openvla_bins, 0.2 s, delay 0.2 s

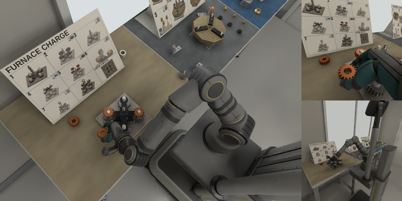R -184 127 831, -71 27 65, 3 -91 41, 25, tips 13 13 104, 12 64 105, 5 37 56. Base. Camera 912, 10 -40 -91

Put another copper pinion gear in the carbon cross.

145 126 136 126 133 141 31 128 128 128 128 128 128 128 129 127 128 128 128
